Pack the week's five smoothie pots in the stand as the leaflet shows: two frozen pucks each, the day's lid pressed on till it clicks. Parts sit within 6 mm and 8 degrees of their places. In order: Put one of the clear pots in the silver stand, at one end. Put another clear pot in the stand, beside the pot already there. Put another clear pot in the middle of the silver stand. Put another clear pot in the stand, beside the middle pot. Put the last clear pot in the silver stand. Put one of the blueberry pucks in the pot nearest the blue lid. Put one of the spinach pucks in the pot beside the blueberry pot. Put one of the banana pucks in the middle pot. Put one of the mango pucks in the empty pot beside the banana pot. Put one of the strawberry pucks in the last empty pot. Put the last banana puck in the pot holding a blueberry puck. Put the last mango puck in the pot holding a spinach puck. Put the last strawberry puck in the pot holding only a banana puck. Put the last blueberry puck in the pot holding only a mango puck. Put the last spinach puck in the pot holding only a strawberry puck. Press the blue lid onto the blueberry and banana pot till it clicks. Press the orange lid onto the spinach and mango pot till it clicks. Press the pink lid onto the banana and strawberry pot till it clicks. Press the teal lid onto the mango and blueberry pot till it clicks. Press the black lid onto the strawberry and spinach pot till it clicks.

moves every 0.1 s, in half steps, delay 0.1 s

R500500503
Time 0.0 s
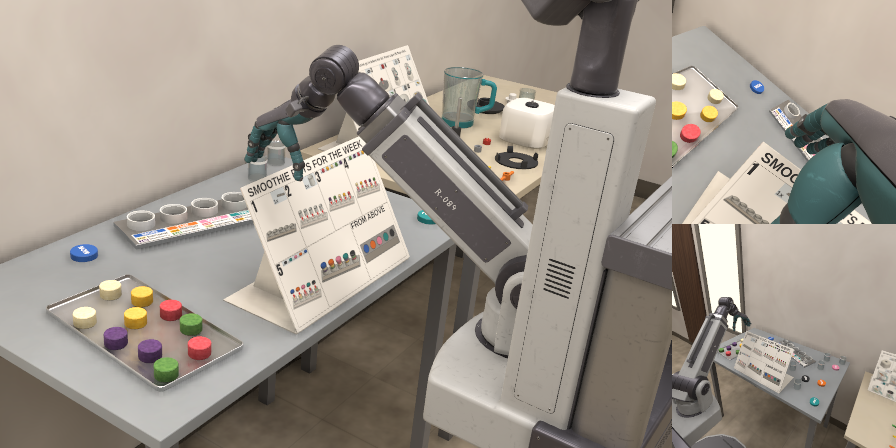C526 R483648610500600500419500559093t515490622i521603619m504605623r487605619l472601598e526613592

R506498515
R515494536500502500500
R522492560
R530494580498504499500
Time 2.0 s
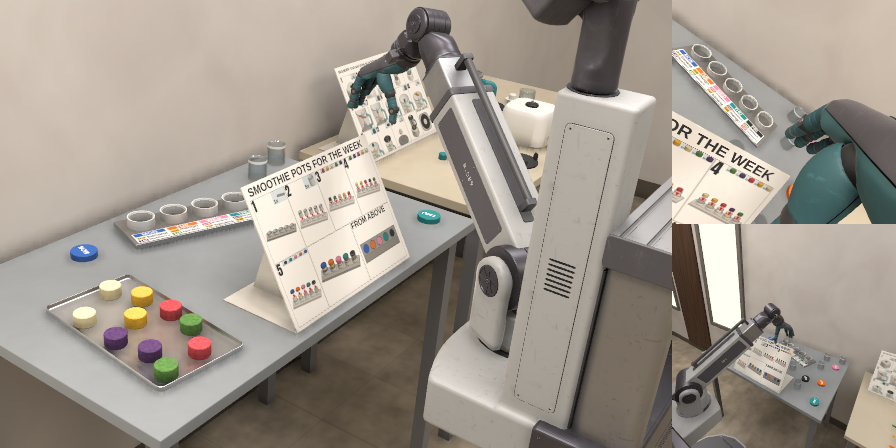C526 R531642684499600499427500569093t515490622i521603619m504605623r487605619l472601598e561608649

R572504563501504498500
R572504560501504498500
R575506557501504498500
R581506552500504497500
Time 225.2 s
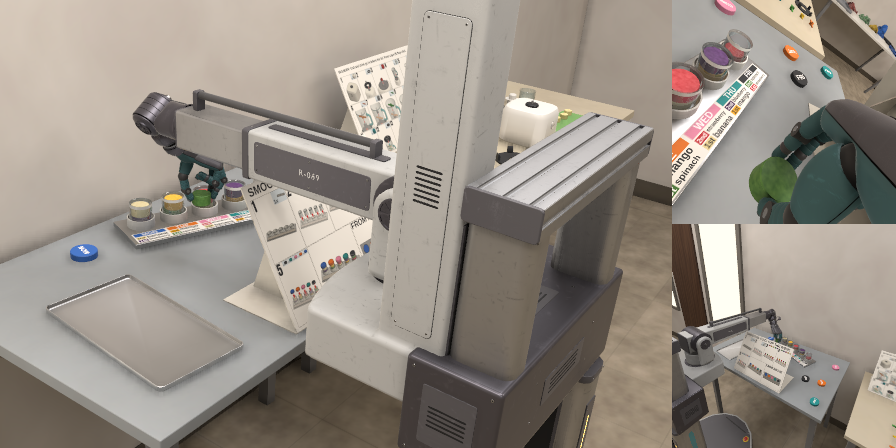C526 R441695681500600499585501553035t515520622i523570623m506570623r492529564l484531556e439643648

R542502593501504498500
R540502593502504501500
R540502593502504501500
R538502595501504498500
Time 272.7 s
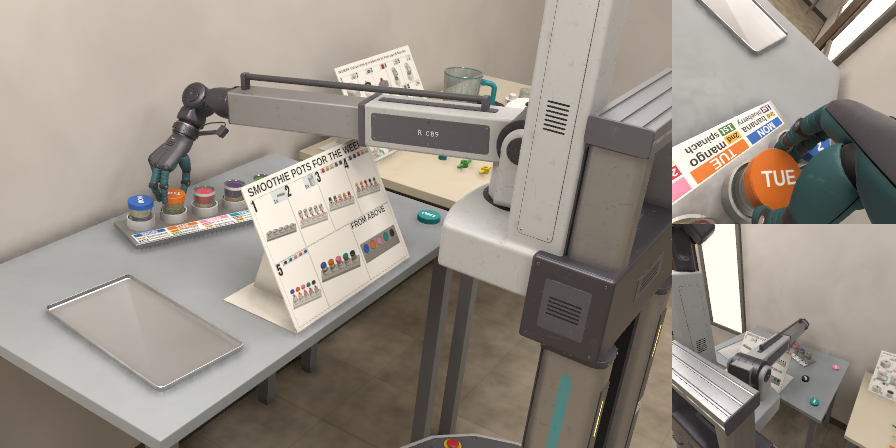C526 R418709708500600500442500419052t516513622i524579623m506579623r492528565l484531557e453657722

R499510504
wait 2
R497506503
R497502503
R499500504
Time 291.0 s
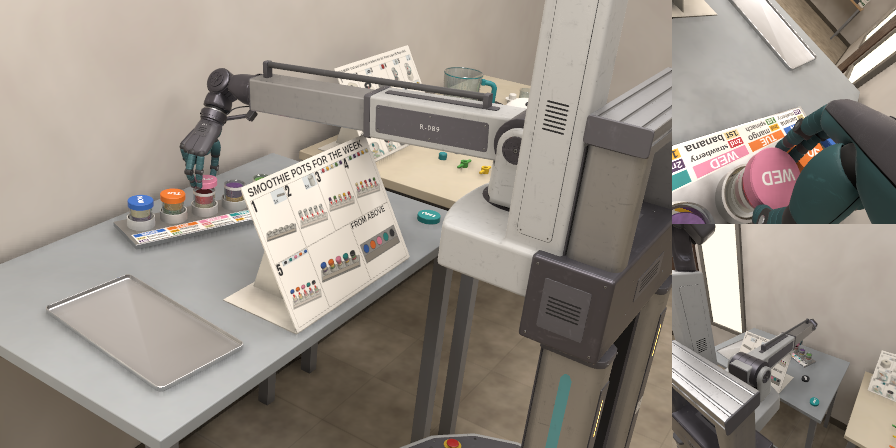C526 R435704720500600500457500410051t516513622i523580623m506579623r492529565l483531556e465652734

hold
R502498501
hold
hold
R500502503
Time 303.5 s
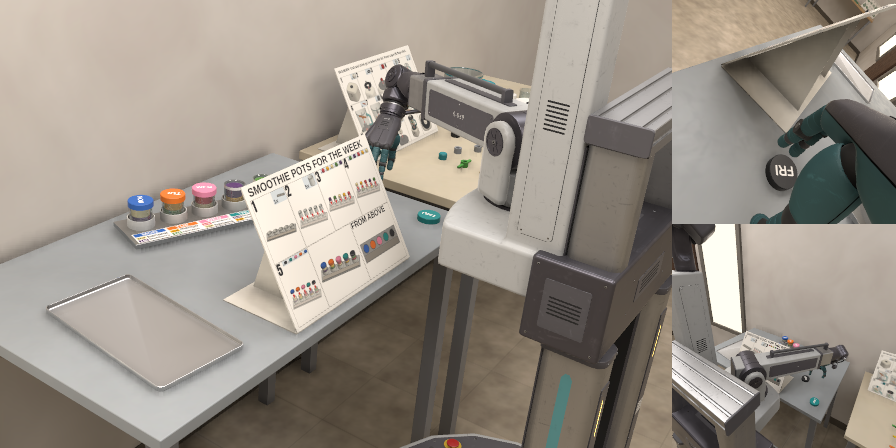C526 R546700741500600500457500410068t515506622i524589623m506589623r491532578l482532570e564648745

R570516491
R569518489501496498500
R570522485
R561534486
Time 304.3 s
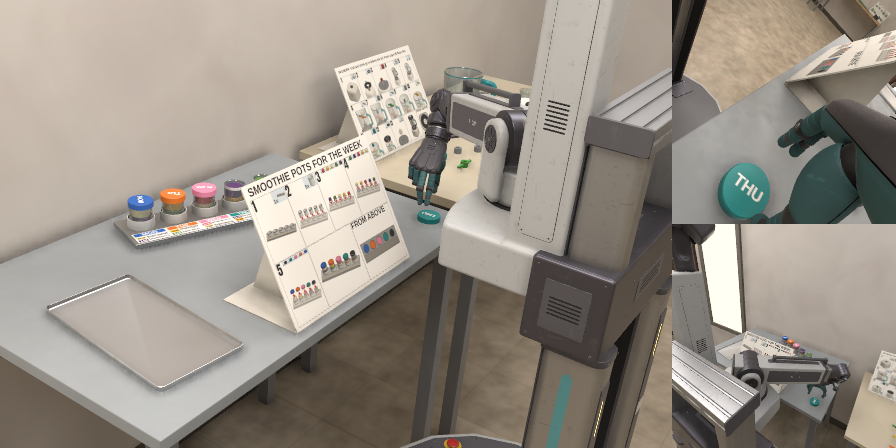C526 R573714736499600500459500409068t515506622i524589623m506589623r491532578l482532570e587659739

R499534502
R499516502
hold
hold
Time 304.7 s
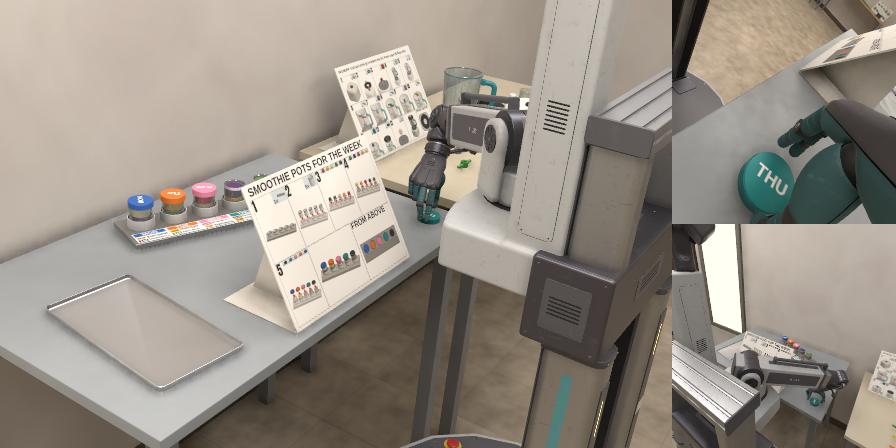C526 R574722736500600500459500409068t515506622i524589623m506589623r491532578l482532570e587666739

hold
hold
R497500500
R494500501
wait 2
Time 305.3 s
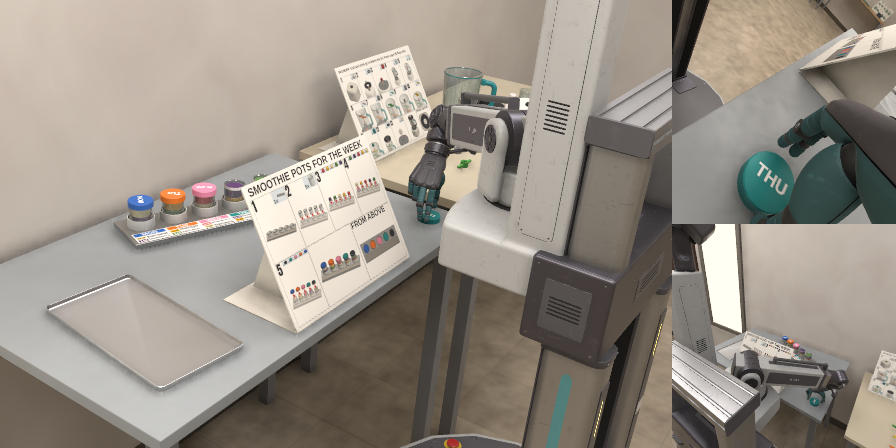C526 R574722736500600500459500409068t515506622i524589623m506589623r491532578l482532570e587665739

hold
R500504500
R501506498
R503508500
R502508501
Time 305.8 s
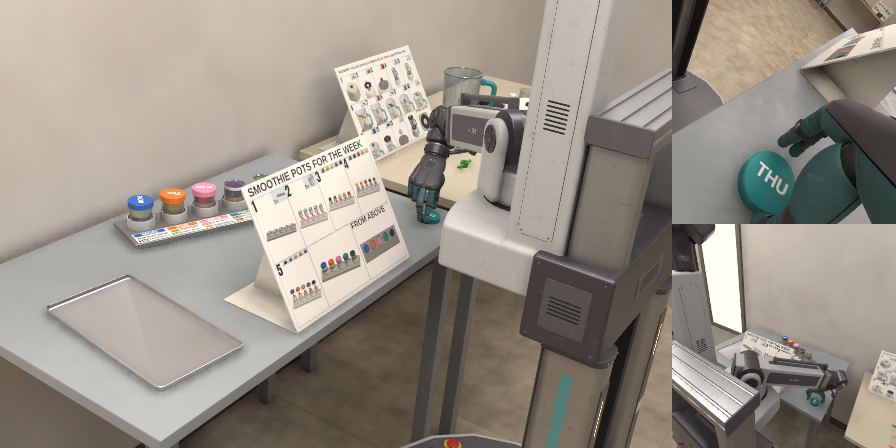C526 R574723735500600500459500409068t515506622i524589623m506589623r491532578l482532570e587666739

R502506501
R502506501
R499506502
R499506502
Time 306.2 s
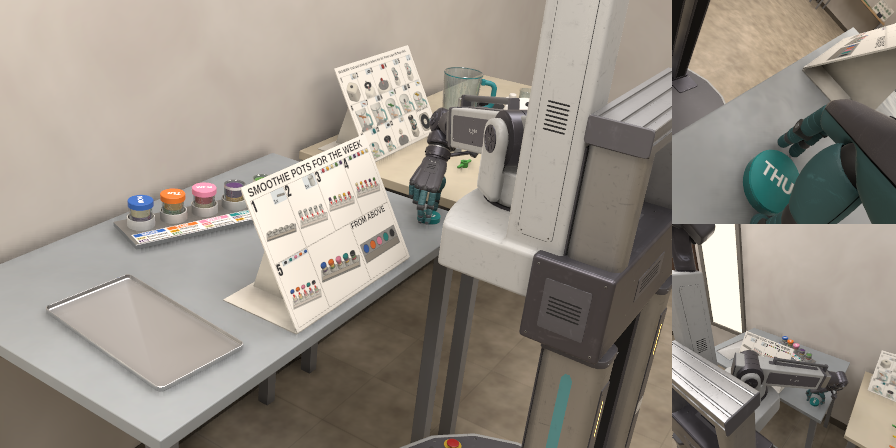C526 R575724736500600501459500409068t515506622i524589623m506589623r491532578l482532570e587667739

R499506502
hold
R499504502
R499504502
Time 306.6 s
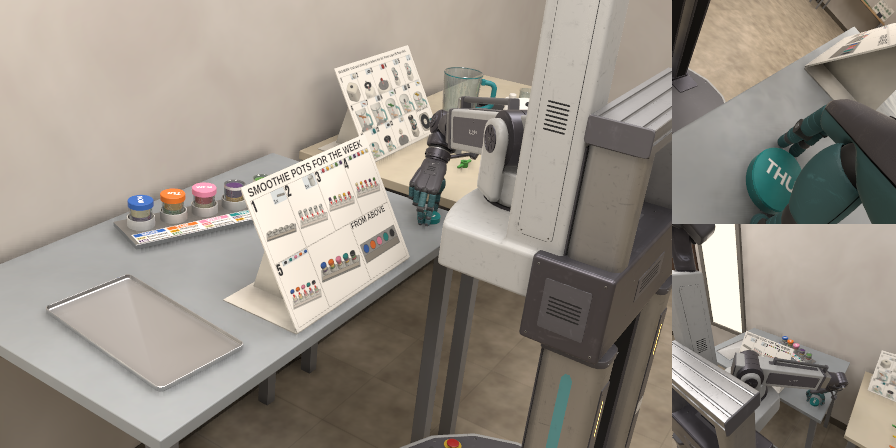C526 R575726736500600501459501409068t515506622i524589623m506589623r491532578l482532570e587668739

R499500502
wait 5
Rt500502500m500498500
Rt500505500i500497500m500495500
hold
Ri500496500m500495500
Rt500503500i500495500m500495500
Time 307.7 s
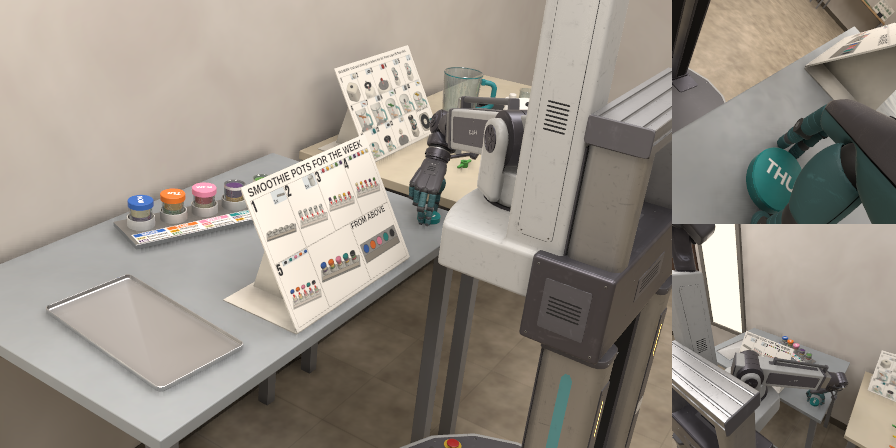C526 R575725736500600501459501409062t515509622i524587623m506585623r491532578l482532570e587668739

Ri500494500m500495500
Rt500502500i500495500m500494500
Rt500498500i500495500m500499500
Ri500495500
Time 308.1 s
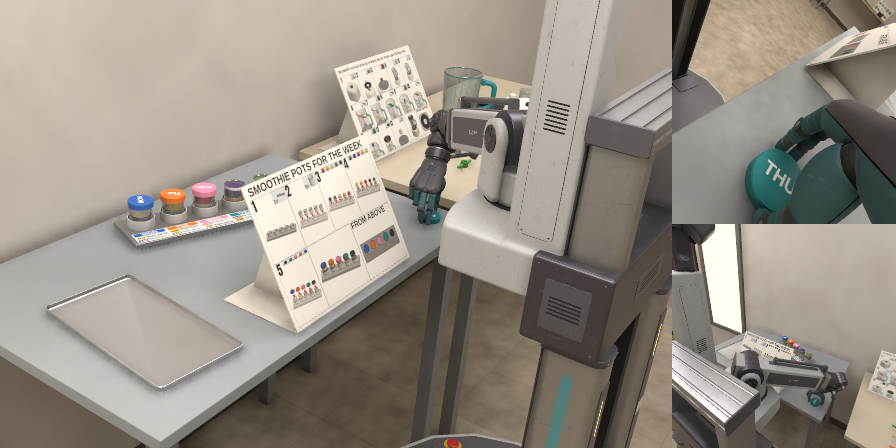C526 R575725736500600501459501409055t515510622i524581623m506580623r491532578l482532570e587668739

Ri500499500
Rt500511499i500498500m500495499l500500499
Rt501520497i499494500m500491498r500499496l501499497
Rt502525495i499490499m500488497l501499496
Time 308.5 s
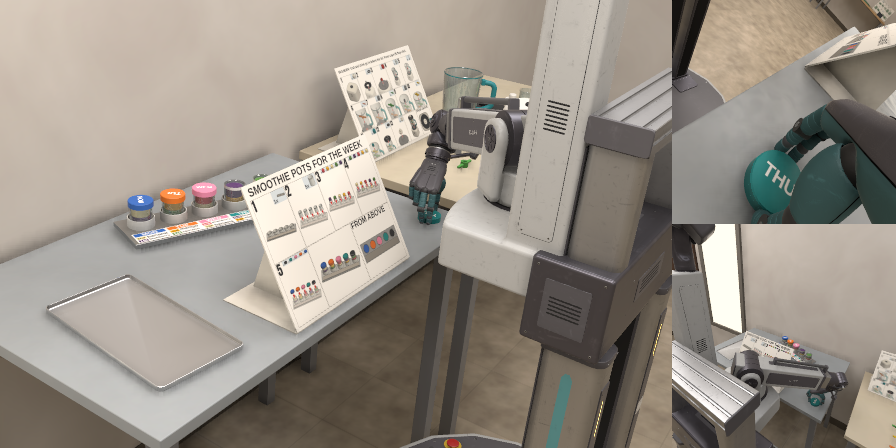C526 R575725736500600500459500409054t515510622i524579623m506579623r491532578l482532570e587668739

Rt501522496i499489499m500488497r500499496l502499496
Ri499487499m500486497r500499496l502500496
R499498502t501521496r500499496l502500496
R499484502r500499496l501499496
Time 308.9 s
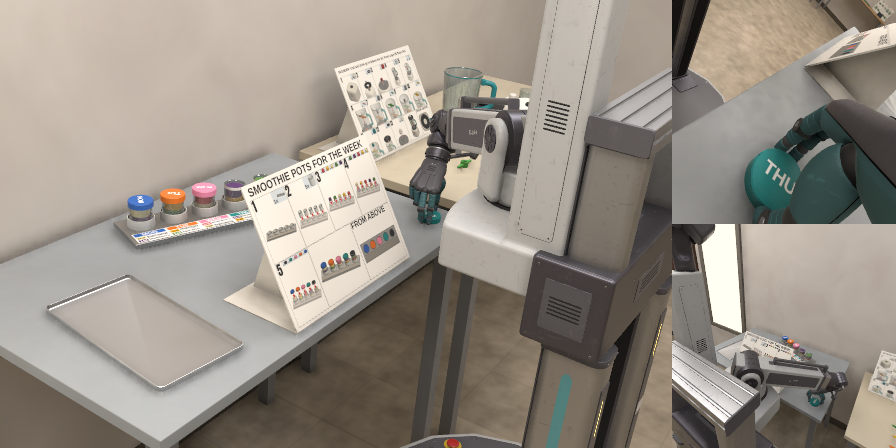C526 R575725736500600501459501409052t515512622i524579623m506579623r491530574l484531564e587668739

R499466502t501522495r500499496l500499496
R497448503
R492434506r500499496l500500497
R475436505r500499496
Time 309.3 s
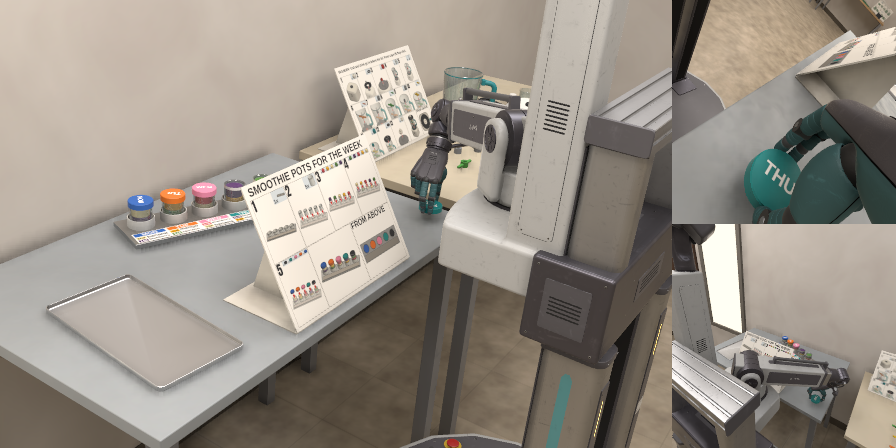C526 R575717736500600501459501409052t515512622i524579623m506579623r492529570l483530560e587662739

R456446505
R443458510r500500496l500501499
R433466512
R428478515
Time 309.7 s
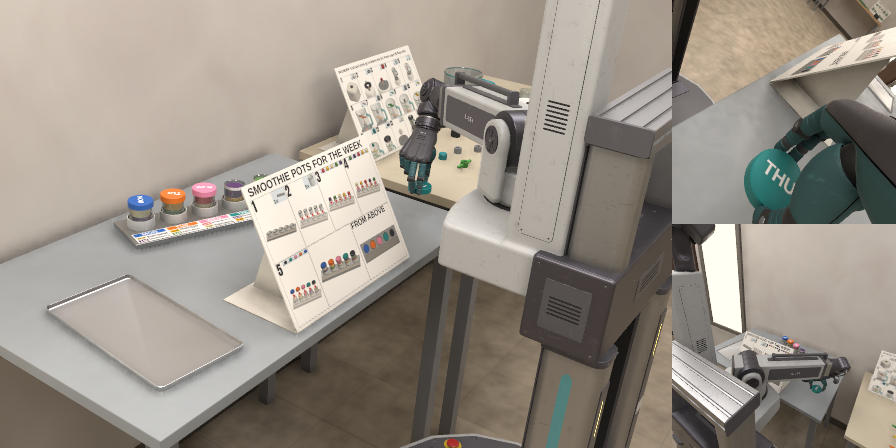C526 R565705738500600501459501409052t515513622i524579623m506579623r492528566l483531557e581653740

R426484517
R423486517499500502500r500500497
R425488515
R424490513
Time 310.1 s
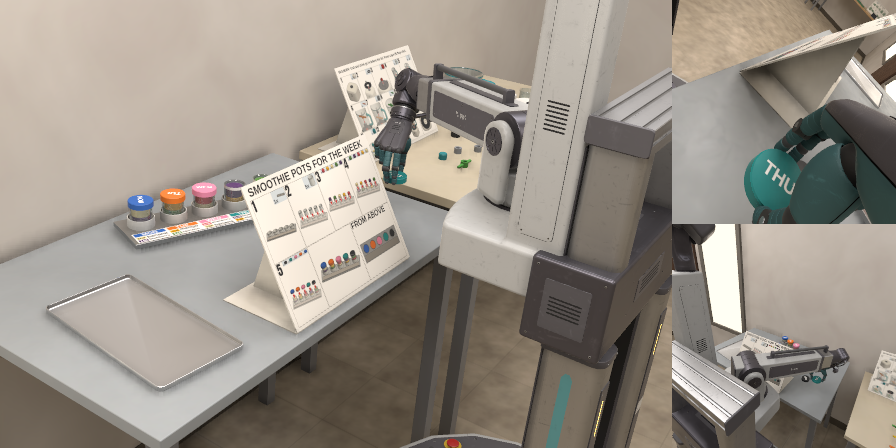C526 R549701741501600500460500408052t515513622i524579623m506579623r492529565l483531556e568649744

R423488511
R424488510
R424490507
R427492507
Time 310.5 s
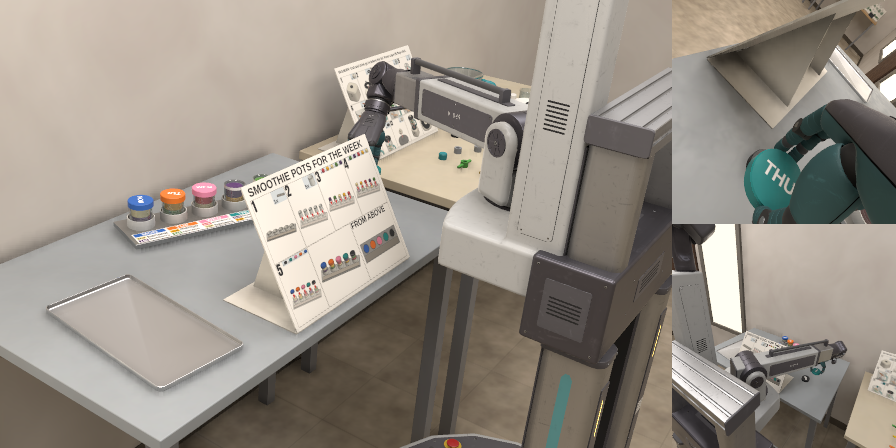C526 R533699743501600500460500408052t515513622i524579623m506579623r492528564l483531556e553647748

R425494505
R425492500499498502500
R424492494
R425494493
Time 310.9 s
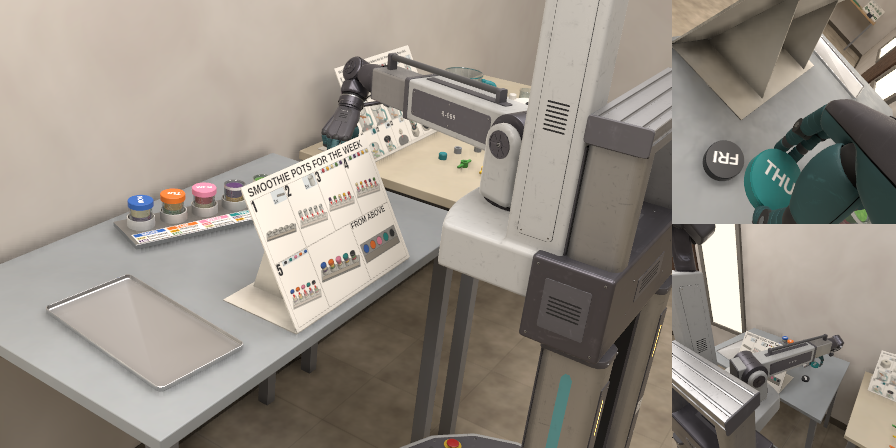C526 R516697743501600499461500408052t515513622i524579623m506579623r492528564l483531556e539646749

R423494493
R421494492502498501500
R422496490
R424498491499498502500
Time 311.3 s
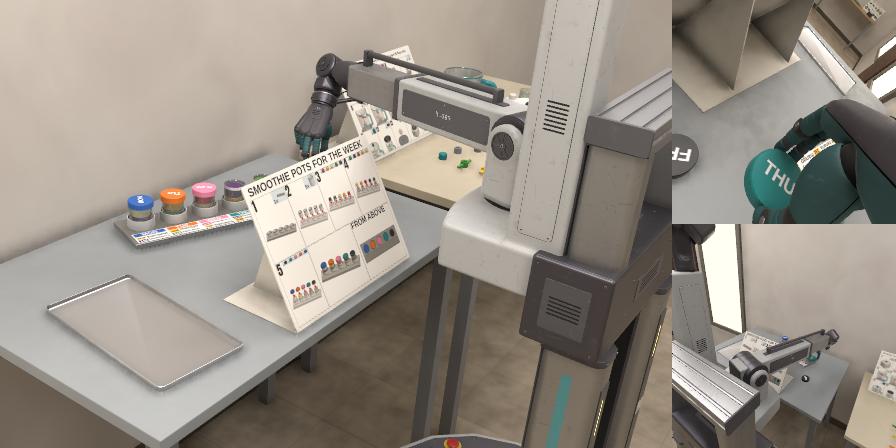C526 R499696741501600500462501408051t515513622i524579623m506579623r492528564l483531556e524645749

R425498490
R425498487
R423496486
R425496484502498501500
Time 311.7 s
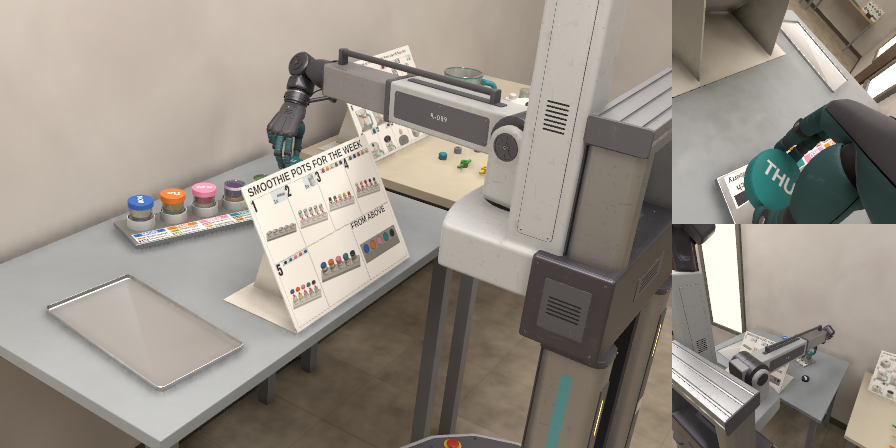C526 R483695738501600499462500407051t515513622i524579623m506579623r492528564l483531556e509645748

R426496483
R428496484499498502500
R425496487
R425498490
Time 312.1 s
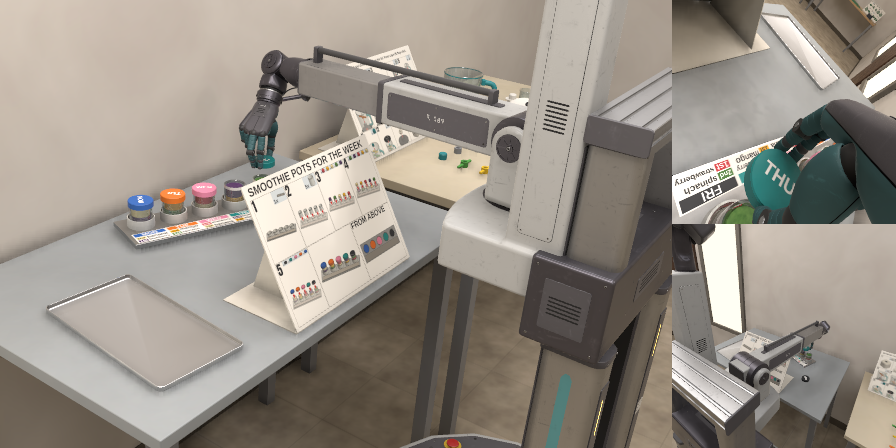C526 R467694734501600500464500407051t515513622i524579623m506579623r492528564l483531556e494644746

R431504492502498501500
R447524492
R462546492
R481546495499500502500
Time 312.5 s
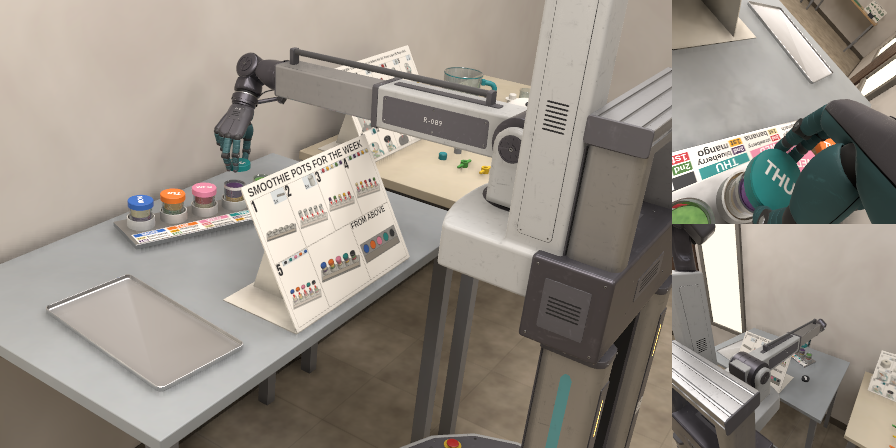C526 R453698732501600500465500406051t515513622i524579623m506579623r492528564l483531556e480645745

R494532501
R500516503
R502504501
hold
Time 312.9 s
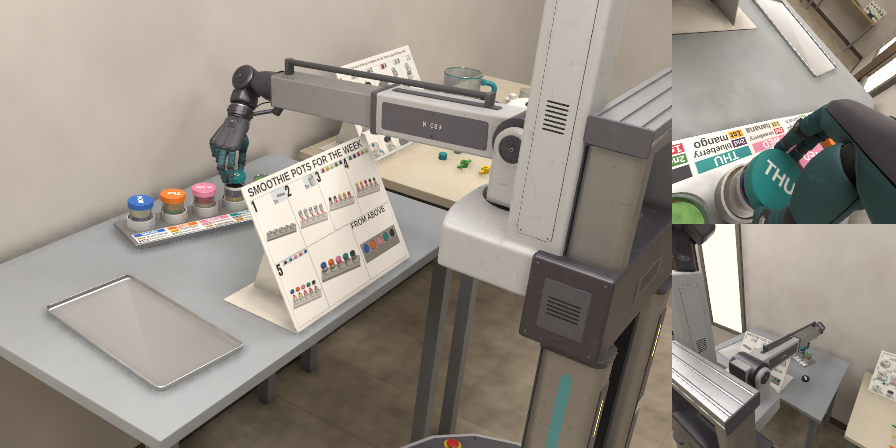C526 R451704732500600500465500406051t515513622i524579623m506579623r492528564l483531556e477652744

hold
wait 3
R503498503
hold
hold
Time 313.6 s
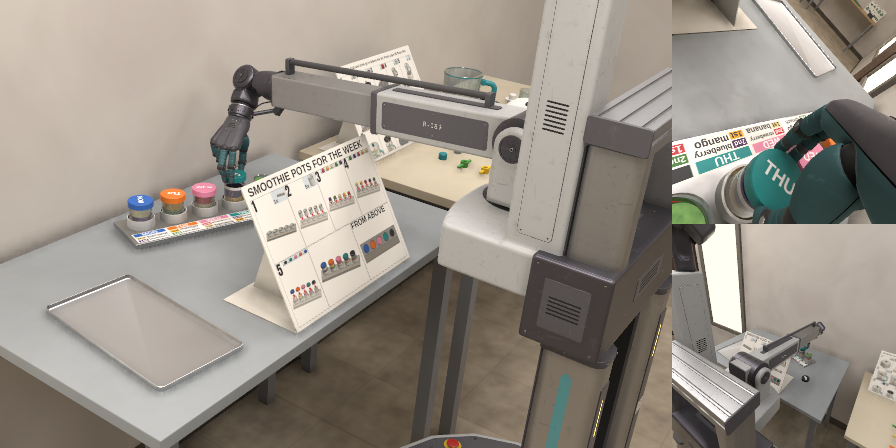C526 R452704732500600500465500406051t515513622i524579623m506579623r492528564l483531556e478652744

hold
R499502502
R499508502
R500510500
R500510500500502500500
R500508500
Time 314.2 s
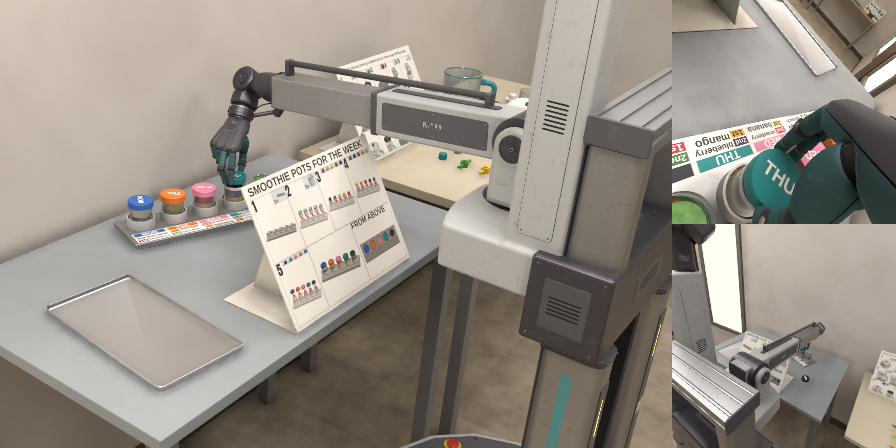C526 R452705732500600500465500406051t515513622i524579623m506579623r492528564l483531556e478653744

hold
R500504500
hold
R502504501
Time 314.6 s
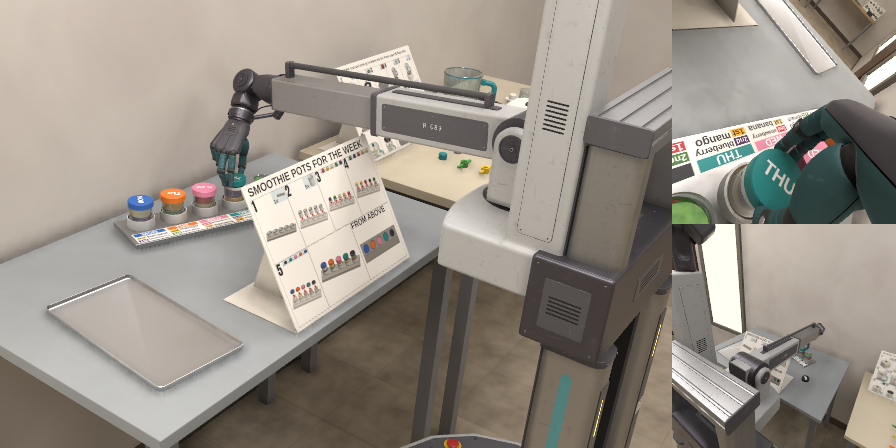C526 R451706731500600500464500407051t515513622i524579623m506579623r492528564l483531556e478654744

R502504501
R500506503
hold
R500504503
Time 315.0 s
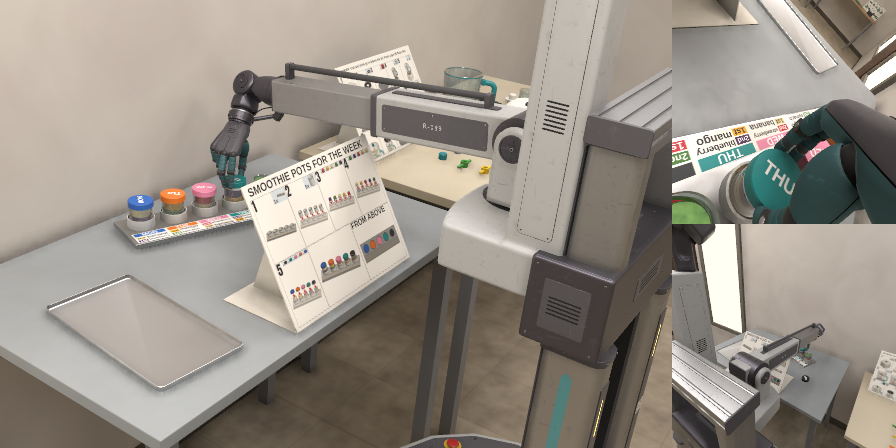C526 R452708731500600500464500407051t515513622i524579623m506579623r492528564l483531556e478655744

hold
R500504500
R500504500
R500506500
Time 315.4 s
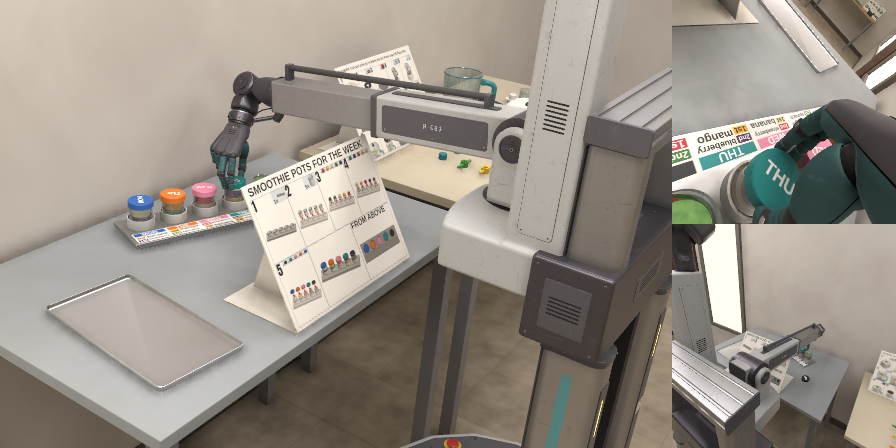C526 R452708731500600500464500407051t515513622i524579623m506579623r492528564l483531556e478656744

hold
R499506502
R499508502
R499500502
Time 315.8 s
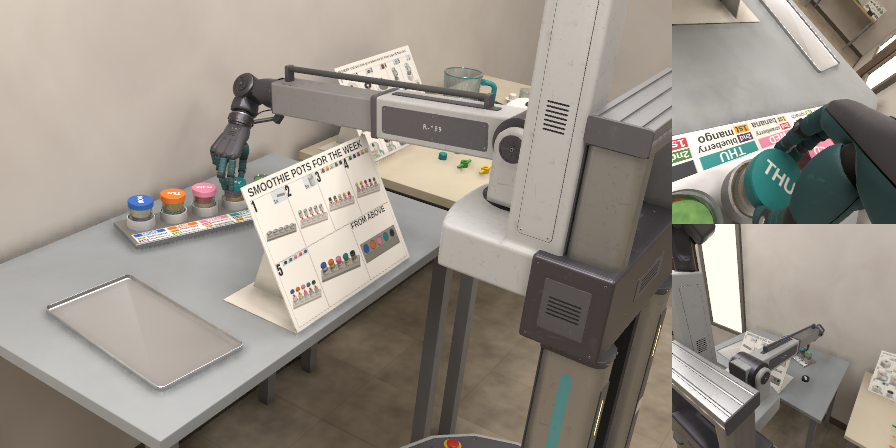C526 R452709731500600500464500407051t516513622i524579623m506579623r492528564l483531556e478657744

hold
hold
R502500501
hold
hold
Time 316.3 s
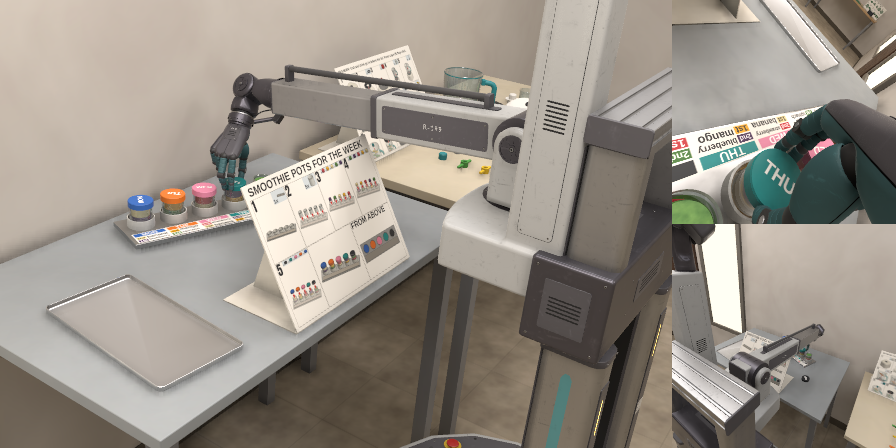C526 R452709731500600500464500407051t516513622i524579623m506579623r492528564l483531556e478656744

hold
hold
R500502500
R500504500
hold
R502506501
hold
R499508502
R499510502
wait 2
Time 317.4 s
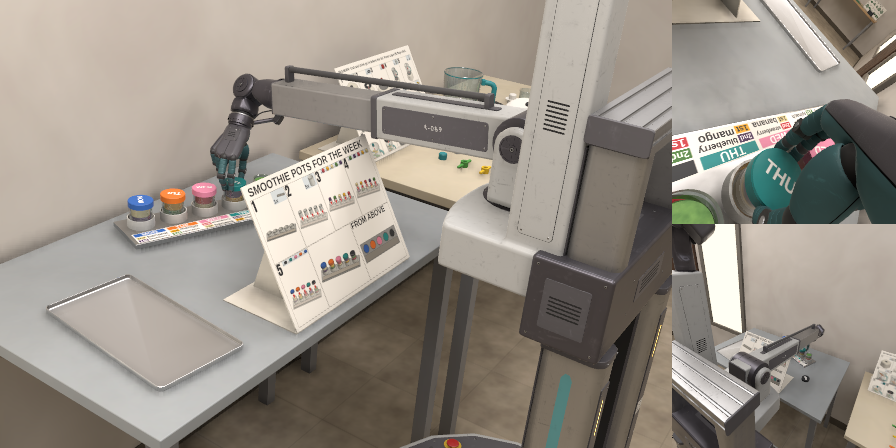C526 R452709731500600500464500407051t516513622i524579623m506579623r492528564l483531556e478657744

R499510502
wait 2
R500506503
R500502503
R500500503
R500496503
R502494501
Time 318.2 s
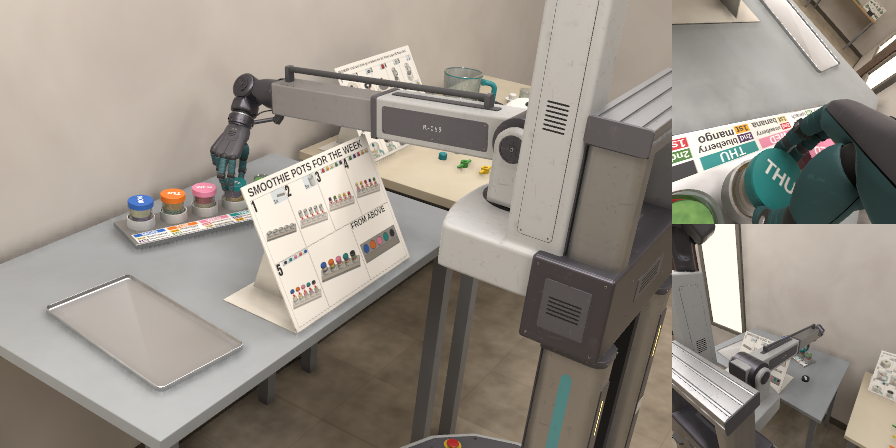C526 R452709731500600500464500407051t516513622i524579623m506579623r492528564l483531556e478657744

R502492501
R502490501i498487499m500488498
R500492503
hold
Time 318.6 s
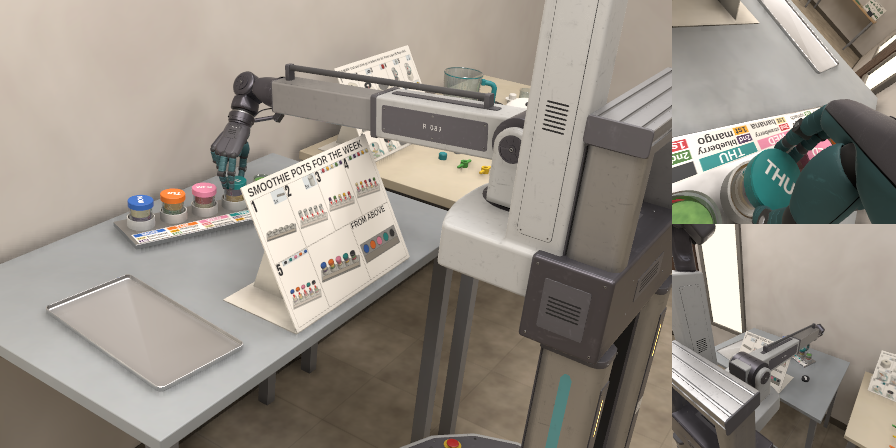C526 R452708731500600500464500407052t515513622i524579623m506579623r492528564l483531556e478655744

R500498500
R500498500
hold
hold
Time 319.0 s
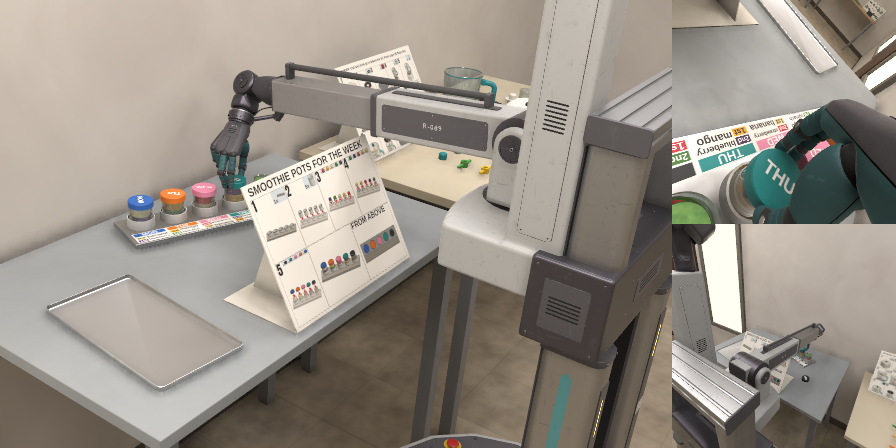C526 R452707731500600500464500407051t515513622i524580623m506580624r492528564l483531556e478655744

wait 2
R502500501
R502502501
R500504503
R499504502
hold
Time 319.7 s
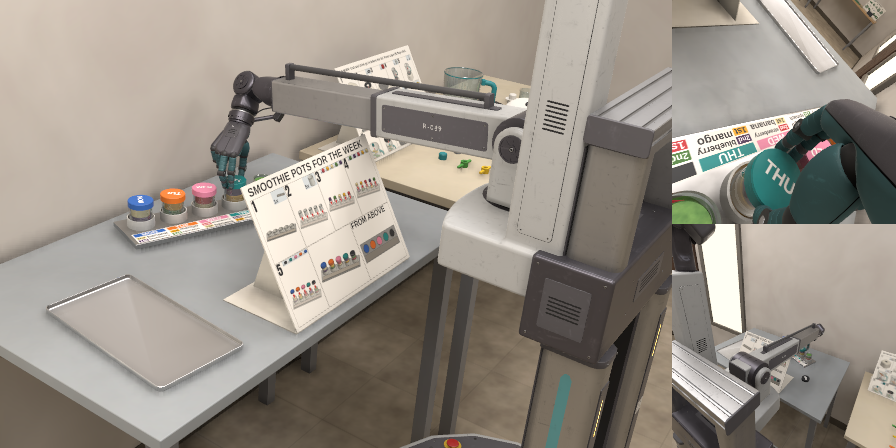C526 R452708731500600500464500407051t515513622i524580623m506579624r492528564l483531556e478655744

R500502500
R502504501
R500504503
R500504503
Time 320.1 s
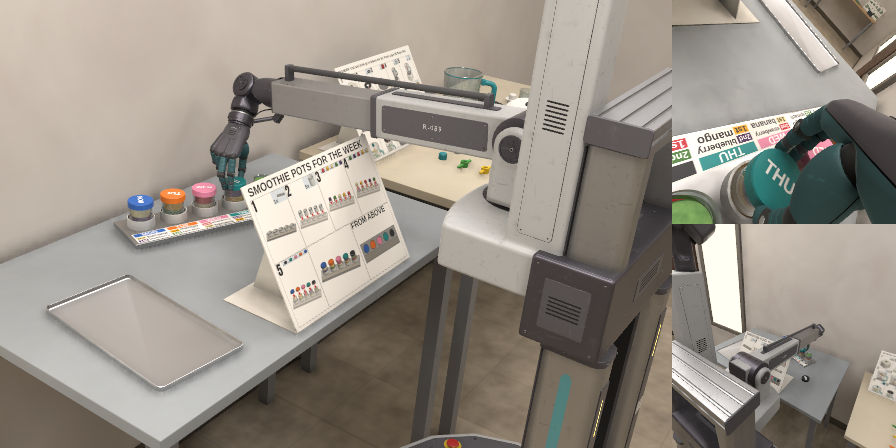C526 R452709731500600500464500407051t515513622i524580623m506579624r492528564l483531556e478656744

R500506500
R500506500
R499500502
hold
hold
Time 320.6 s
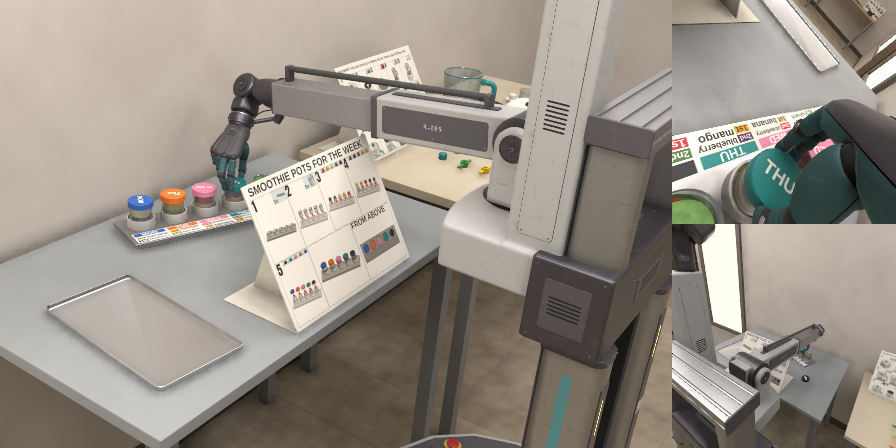C526 R452709731500600500464500407051t515513622i524579623m506579624r492528564l483531556e478656744

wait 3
Rt500515497i499491499m500491498r500500499
Rt500504500i500497500m500497500l501500500
Rt500499500i500501500m500501500r499500500l500500499
Rr499500500l499500500
Rt500500499i500501500m500501500r500500499l500500501
Rt500499500i500501500m500501500r501500500l500500501
Rt500497500i500503500m500503500
Rt499493500i500508500m500509500r500500503l501499504
Rm500508499r499501506l501499507
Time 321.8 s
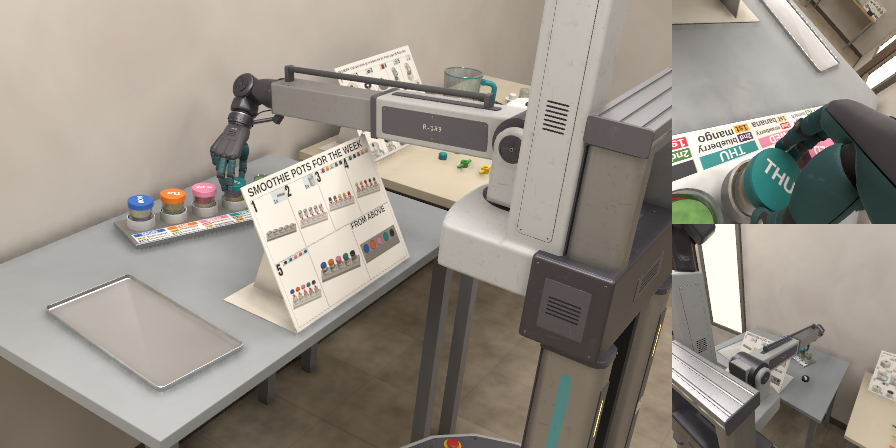C526 R451709731500600500464500407057t516510622i524582623m506582624r492528564l482531556e478657744

Rt499497499m500505499l500500506
Rt500501500i500501500r499502509l500501509
hold
Rt500501500r500502506l500501505
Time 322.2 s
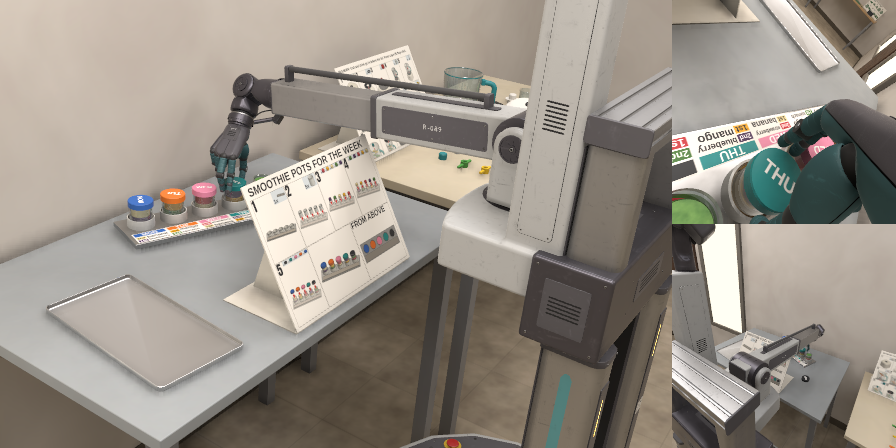C526 R451709731500600500464500407070t515505622i524590623m506589623r492529572l482531563e478657744

Rl500502504
Rl500501502
Rl500501502
Rl500500502
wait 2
R499482502
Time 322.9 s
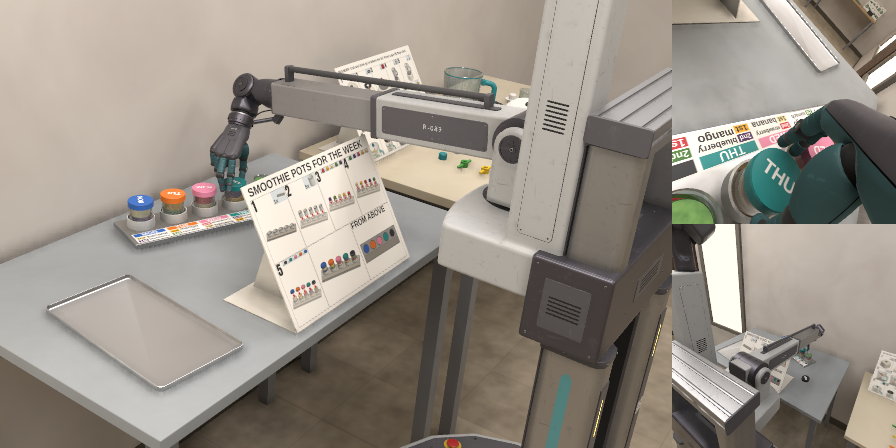C526 R451709731500600500464500407068t515506622i524589623m506589623r492532578l482532570e478657744

R499462502
R503444500
R510438501
R530448504500504500500
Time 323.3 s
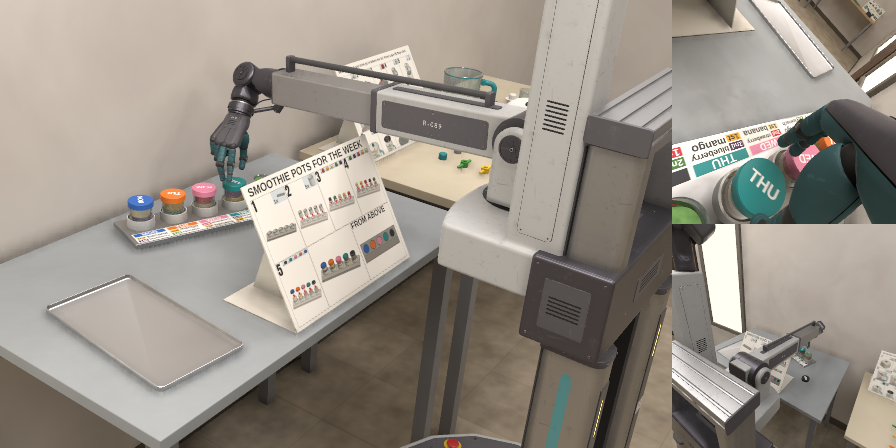C526 R452700731500600500464500407068t515506622i524589623m506589623r492532578l482532571e478650744

R552468509500508500500
R569486511500508500500
R578496510500508500500
R576502511498510499500
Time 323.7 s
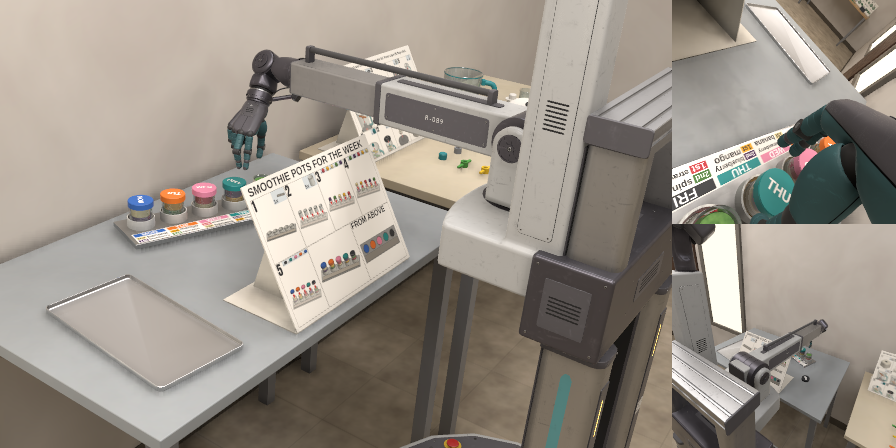C526 R464694733500600500459500409068t515506622i524589623m506589623r492532578l482532571e489643744

R574502515498510499500
R572502516500510500500
R574502515500510500500
R575502510500510497500
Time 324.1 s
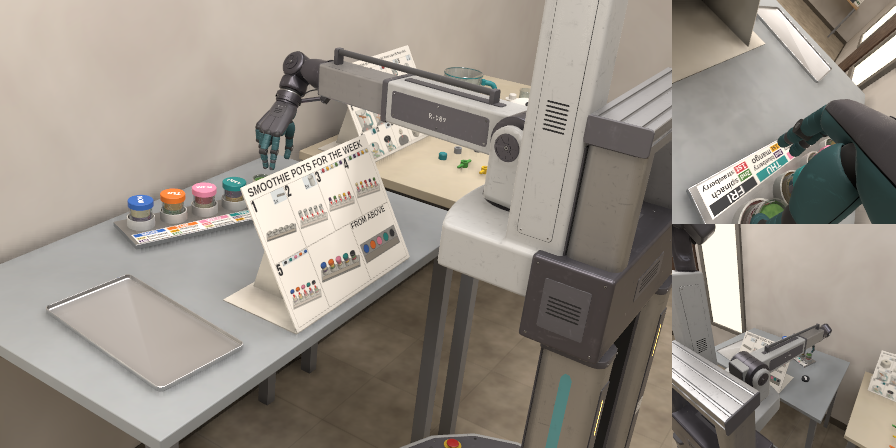C526 R480694736499600500452500412068t515506622i524589623m506589623r492532578l482532571e506644744

R575502507500510497500
R577504501500510500500
R575506497500508500500
R570508494500506497500
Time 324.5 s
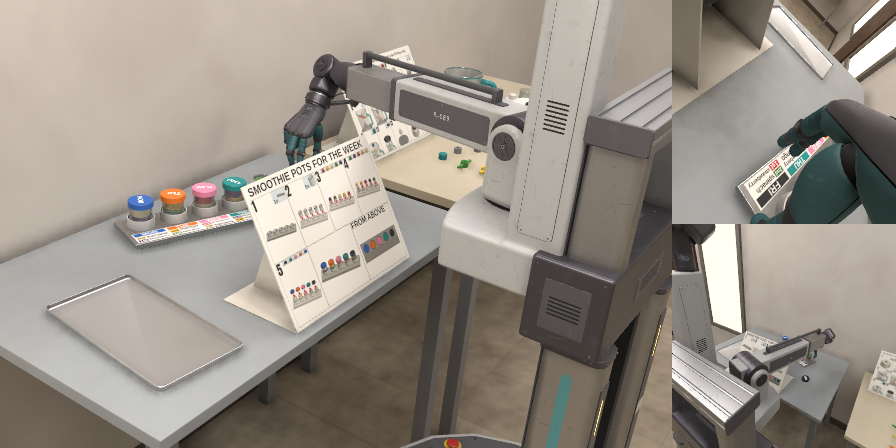C526 R497695736499600500446499416068t515506622i524589623m506589623r492532578l482532571e523644743

R569508492500506497500
R568512484500506500500
R568518478500506500500
R563532480500506497500
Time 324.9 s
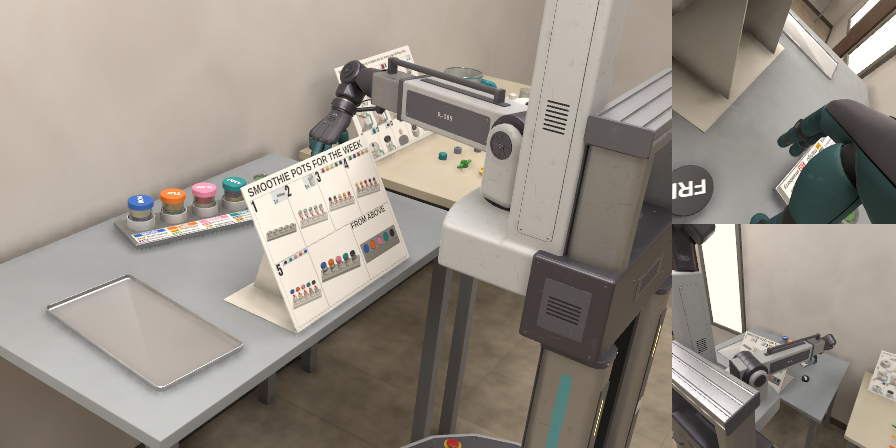C526 R512697733499600500442499419068t515506622i524589623m506589623r492532578l482532571e538646739

R555546484500506497500
R539558491
R524566494
R510572498
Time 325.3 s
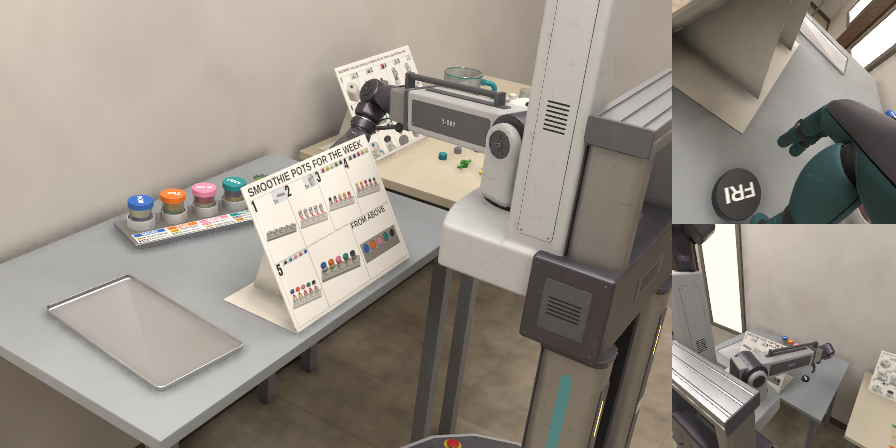C526 R523708730500600500439500421068t515506622i524589623m506589623r492532578l482532571e550653734

R502572501
R499556502
R499534502
R499514502
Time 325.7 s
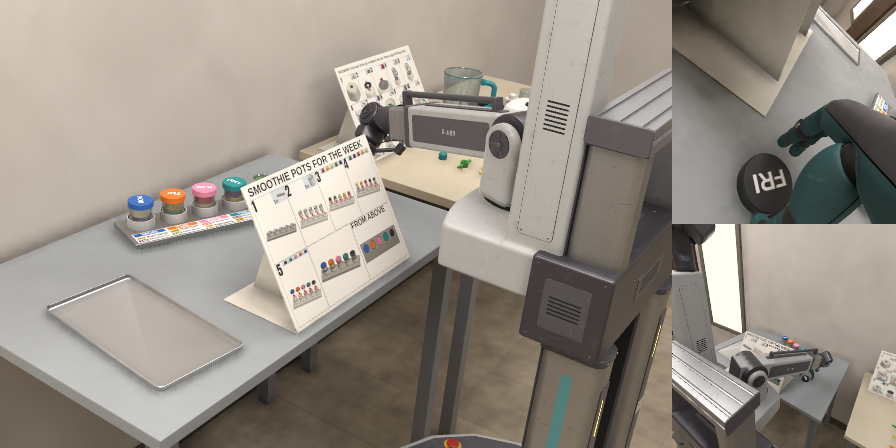C526 R523722730500600500439500421068t515506622i524589623m506589623r492532578l482532571e550665734

hold
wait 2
R500502500
R500506500
R502508501
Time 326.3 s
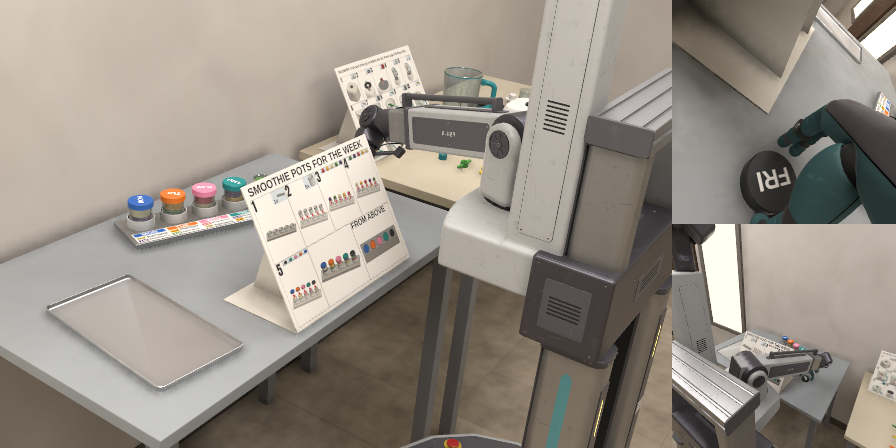C526 R524723730500600500439500421068t515506622i524589623m506589623r492532578l482532571e550667734

R502508501
R500506503
R497506503
hold
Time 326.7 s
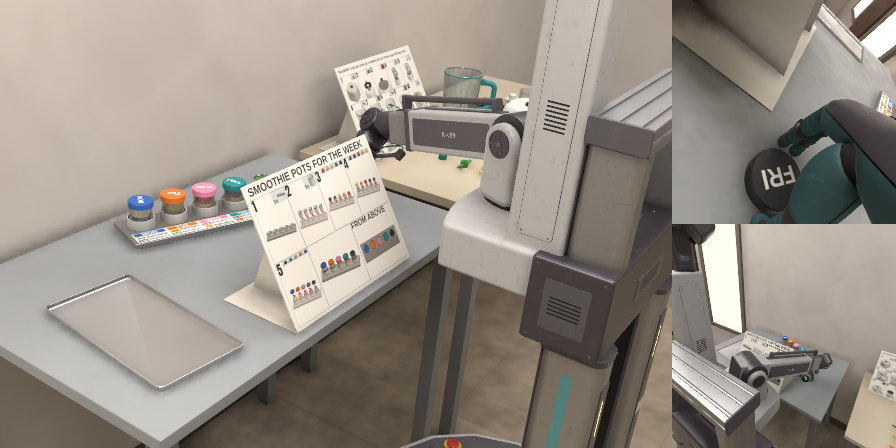C526 R524725730500600500439500421068t515506622i524589623m506589623r492532578l482532571e551668734

R497504500
R499506502
R499506502
R499506502
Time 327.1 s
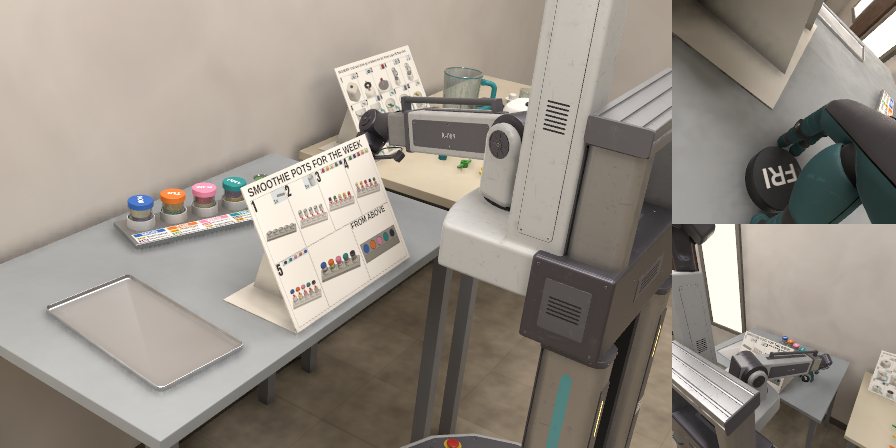C526 R524726730500600500439500421068t515506622i524589623m506589623r492532578l482532571e550669734

R499500502
hold
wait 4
Rt500503500i500498500m500496500
Rt500504500i500497500m500495500
